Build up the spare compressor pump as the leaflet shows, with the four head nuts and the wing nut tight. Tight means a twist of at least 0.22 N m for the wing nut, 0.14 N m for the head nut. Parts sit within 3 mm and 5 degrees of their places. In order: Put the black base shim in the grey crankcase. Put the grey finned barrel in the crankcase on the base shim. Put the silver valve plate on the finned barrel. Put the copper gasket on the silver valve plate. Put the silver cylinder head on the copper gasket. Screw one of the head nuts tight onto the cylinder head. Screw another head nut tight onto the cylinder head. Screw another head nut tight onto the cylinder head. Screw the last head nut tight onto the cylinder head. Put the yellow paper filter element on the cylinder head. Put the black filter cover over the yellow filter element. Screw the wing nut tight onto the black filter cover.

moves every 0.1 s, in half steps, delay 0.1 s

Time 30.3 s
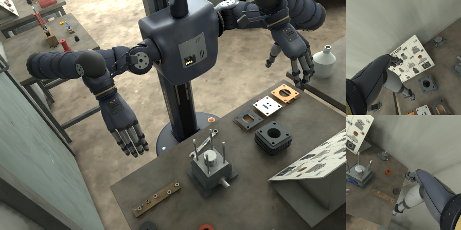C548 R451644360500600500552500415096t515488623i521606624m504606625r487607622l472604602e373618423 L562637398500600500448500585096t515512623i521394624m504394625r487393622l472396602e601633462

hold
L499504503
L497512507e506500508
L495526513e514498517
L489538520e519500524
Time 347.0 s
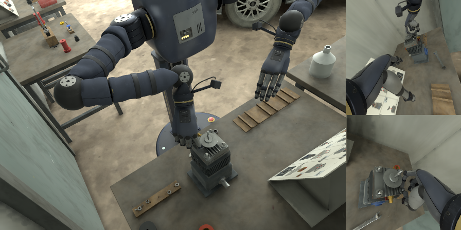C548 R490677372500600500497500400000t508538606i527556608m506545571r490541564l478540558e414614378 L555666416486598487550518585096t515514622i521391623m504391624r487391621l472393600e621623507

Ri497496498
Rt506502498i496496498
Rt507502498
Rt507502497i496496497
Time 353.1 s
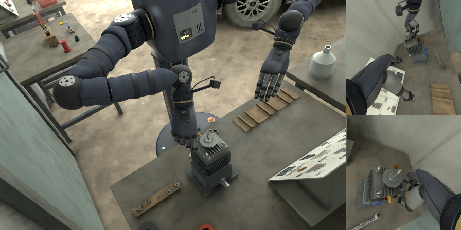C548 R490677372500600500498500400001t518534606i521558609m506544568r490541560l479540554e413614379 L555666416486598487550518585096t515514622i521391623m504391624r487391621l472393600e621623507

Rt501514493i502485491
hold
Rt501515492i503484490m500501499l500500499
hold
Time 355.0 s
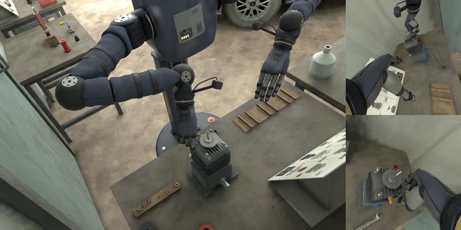C548 R490676372500600500491500400001t518535607i518557609m506545564r490543557l479541551e415614378 L555666416486598487550518585096t515514622i521391623m504391624r487391621l472393600e621623507

R500500500500508500500
R500500500500508500500
R500500500500508500500
R500500500500508500500
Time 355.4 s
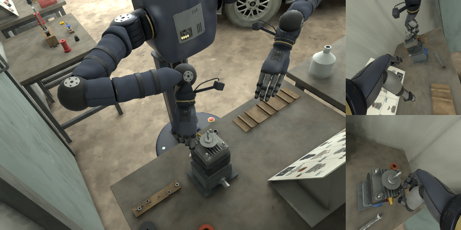C548 R490676372500600500486500401001t518535607i518557609m506545563r490543557l479541551e417614377 L555666416486598487550518585096t515514622i521391623m504391624r487391621l472393600e621623507

R500500500500508500500
R500500500500508500500
R500500500500508500500
R500500500500508500500
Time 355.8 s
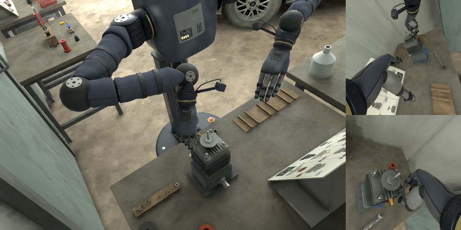C548 R490676372500600500480500402001t518535607i518557609m506545563r490543557l479541551e418614377 L555666416486598487550518585096t515514622i521391623m504391624r487391621l472393600e621623507

R500500500500508500500
R500500500500508500500
R500500500500508500500
R500500500500508500500
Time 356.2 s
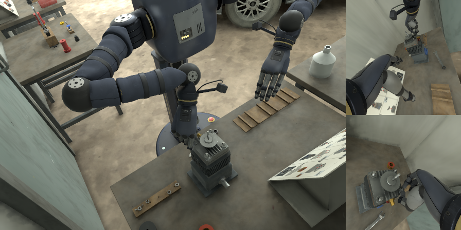C548 R490676372500600500474500403001t518535607i518557609m506545563r490543557l479541551e420615376 L555666416486598487550518585096t515514622i521391623m504391624r487391621l472393600e621623507

R500500500500508500500
R500500500500508500500
R500500500500508500500
R500500500500508500500
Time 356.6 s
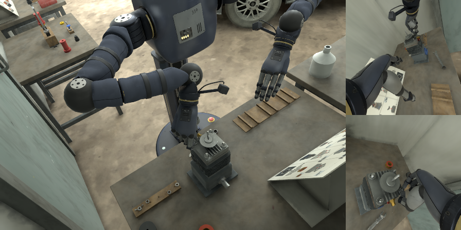C548 R490676373500600500469500405001t518535607i518557609m506545563r490543557l479541551e421615376 L555666416486598487550518585096t515514622i521391623m504391624r487391621l472393600e621623507

R500500500501508502500
R500500500500508500500
R500500500500508500500
R500500500500508500500
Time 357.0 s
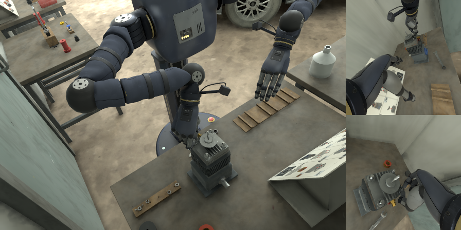C548 R490676373500600500463500407001t518535607i518557609m506545563r490543557l479541551e423615376 L555666416486598487550518585096t515514622i521391623m504391624r487391621l472393600e621623507

R500500500500506500500
R500500500500504500500
hold
hold
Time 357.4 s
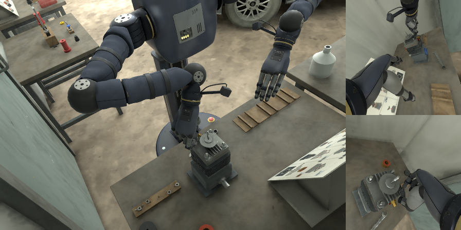C548 R490676373500600500460500408001t518535607i518557609m506545563r490543557l479541551e424616375 L555666416486598487550518585096t515514622i521391623m504391624r487391621l472393600e621623507

Rt502517489i504483488
Rt500505497i501494497
Rt500499500i500501500
Rt500497500i500502500
Rt500496500i499504500
Rt500495501i499506500m500500501
